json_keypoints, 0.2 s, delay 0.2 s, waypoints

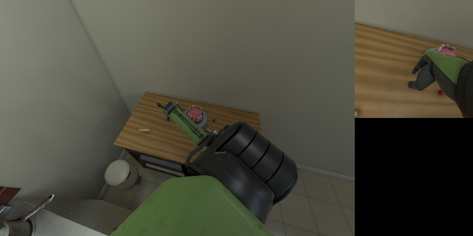R 503 -354 979, 17 27 -95, 21 -95 -23, 14, tips 15 27 125, 15 67 126, 6 43 74, -10 41 66. Base. Camera 103 -50 1689, 42 -39 -82, -68 -73 0
{"arm": {"points": [483.0, -385.5, 1092.4, 500.0, -337.4, 982.4, 507.0, -369.6, 974.7], "thumb": [14.7, 26.6, 124.7], "index": [15.4, 67.4, 126.0], "middle": [6.5, 43.4, 74.4], "ring": [-10.3, 40.5, 66.1]}, "base": [0.0, 0.0, 0.000]}

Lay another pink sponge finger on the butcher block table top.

{"arm": {"points": [470.4, -455.9, 1126.2, 474.4, -416.4, 1011.8, 467.0, -448.4, 1005.4], "thumb": [14.6, 26.7, 124.7], "index": [15.3, 67.2, 125.9], "middle": [6.4, 43.4, 74.6], "ring": [-10.3, 40.6, 65.6]}, "base": [0.0, 0.0, 0.001]}
